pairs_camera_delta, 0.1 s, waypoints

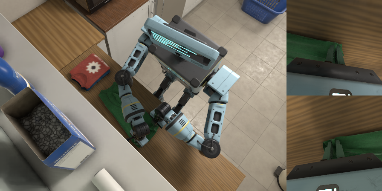R -39 286 1199, -14 50 85, -65 -70 31, 12. L 78 184 1242, -14 50 86, 65 70 -30, 7. Base. Camera 2134, 2 -39 -92

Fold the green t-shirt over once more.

R: position x=-2 y=-1 z=+4 rotation rx=+0.5 ry=+0.2 rz=+0.1 grip=-5 | L: position x=+0 y=+1 z=+1 rotation rx=+0.5 ry=+0.5 rz=-0.3 grip=-1 | base forward=+0 left=+0 turn_left=+0.0
